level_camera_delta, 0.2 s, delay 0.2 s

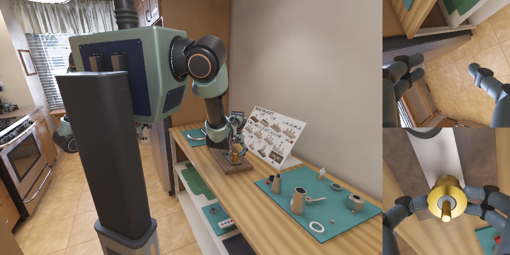R 229 561 940, -2 100 0, 100 2 -1, 39, tips 0 -29 130, 12 28 131, -12 27 130. L -313 468 1125, 17 72 68, -22 70 -68, 60, tips 0 39 145, 12 -38 147, -12 -38 146. Base. Camera 1498, -2 37 93, 100 5 0

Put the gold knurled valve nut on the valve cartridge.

R500500501499571500484t500505498i500496499m500496499 L500500501t500500500i500500500m500500500 B500500500
